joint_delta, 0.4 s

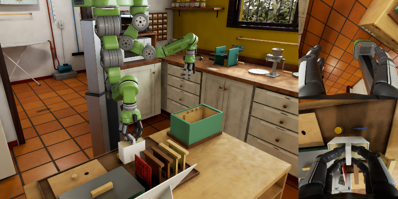R joints 45 19 -27 125 73 -163 -28, 333 -450 161, 0 0 -100, 55 83 0, 8, tips 18 -11 146, 18 12 146, -18 12 146, -18 -11 146. L joints 27 -37 89 60 60 -147 123, 395 353 256, 0 0 -100, 0 -100 0, 126, tips 18 74 147, 18 -74 147, -18 -74 147, -18 74 147. Torso joints 847. Base. Camera 787 -1255 725, -38 85 -38, 92 40 -1

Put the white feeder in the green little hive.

R495498500504500500505492t500523487i500467480m500467480r500532481 L501500499500500500499500 B500500500
